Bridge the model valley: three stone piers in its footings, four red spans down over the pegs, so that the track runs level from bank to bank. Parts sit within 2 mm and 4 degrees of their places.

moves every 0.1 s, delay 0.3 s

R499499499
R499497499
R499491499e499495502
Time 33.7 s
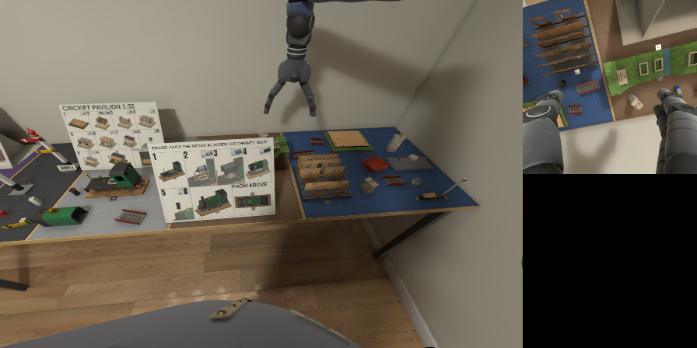C547 R530584413500600499402500521152t500408677i515590678m485590678e607490337

R499484499e499487502
R498477499e499481501
R498473498e498479501
R499473499e498479501
R499476499e499481501
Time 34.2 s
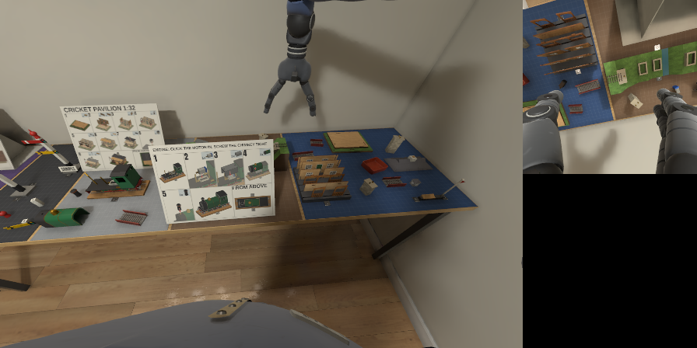C547 R530584413500600499402500521152t500408677i515590678m485590678e607488337

R499480499e499483502
R499478499e499482502
R499478499e499481502
R498477499e499481502
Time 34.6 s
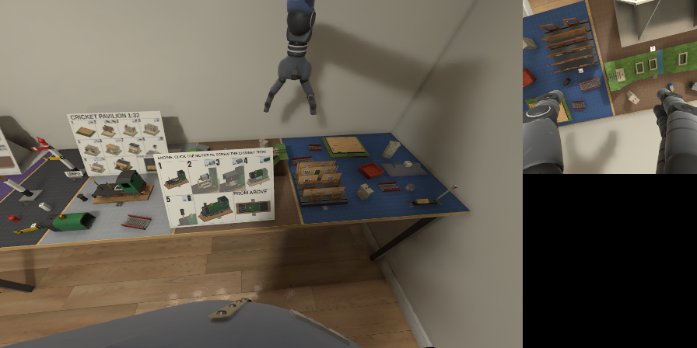C547 R530582413500600499402500521152t500408677i515590678m485590678e607488337

R498478499e499481502
R499478499e499481502
R499479499e499482502
R499481499e499483502
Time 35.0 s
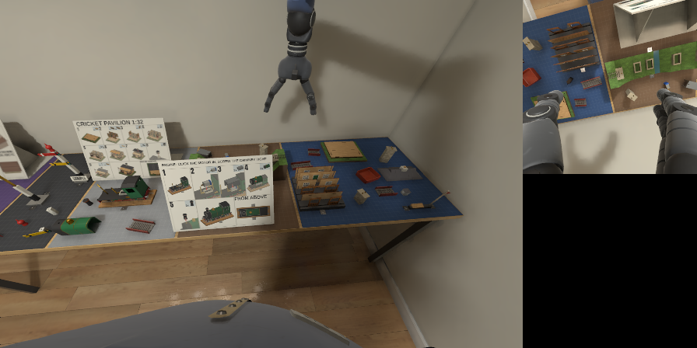C547 R530582413500600499402500521152t500408677i515590678m485590678e607488337

R498487499e500488503
hold
hold
hold
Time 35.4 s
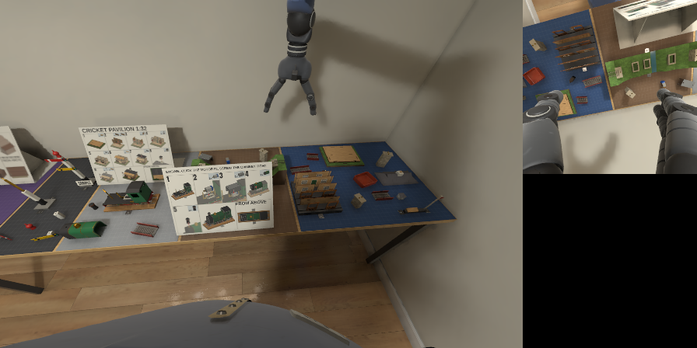C547 R530583413500600499402500521152t500408677i515590678m485590678e607488337

hold
hold
R504500499500499500500t500506500i500494500m500494500e501499499
R510503501500498500500t500512500i500488500m500488500e503494496
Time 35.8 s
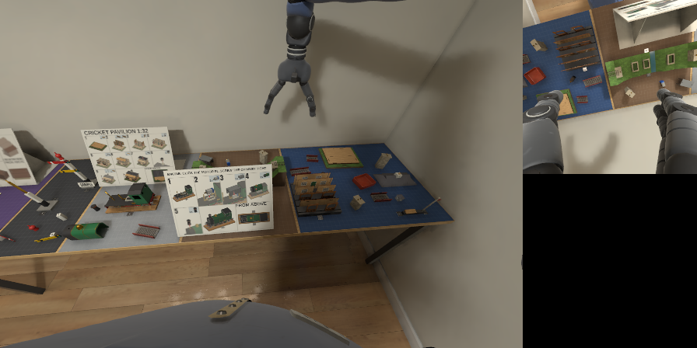C547 R530584413500600499402500521152t500408677i515590678m485590678e607490337

R520507502500495500500t500511500i500489500m500489500e506488491
R529510503500493500500t500509499i500490499m500490499e507481486
R539514505501491500500t500507499i500489499m500489499e510480483
R546516506501489500500t500506500i500489500m500489500e516490486
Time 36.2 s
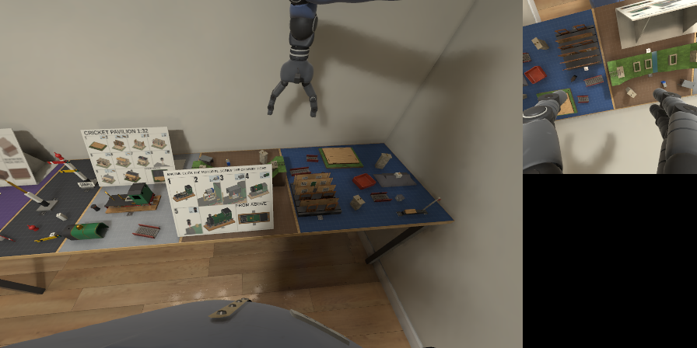C547 R535586413500600499401500517138t500419677i515579679m485579679e609486335

R550518506501487500500t500506500i500488500m500488500e523503490
R551519506500487500500t500507500i500487500m500487500e524509493
R551518506500486500500t500508500i500488500m500488500e524512495
R549518507501485500500t500508500i500488500m500488500e526516496
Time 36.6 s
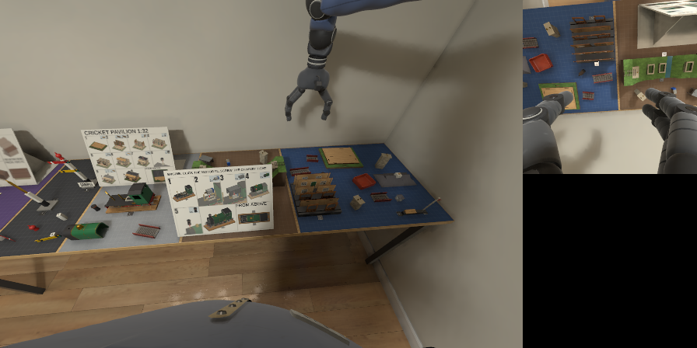C547 R554593416500600499400500501117t500427677i515566678m485566678e616481328

R549518506501485499500t500509500i500488500m500488500e524516496
R549519505501485499500t500509500i500488500m500488500e520513495
R550518506501484499500t500509500i500488500m500488500
R550517507501484499500t500510500i500495500m500495500
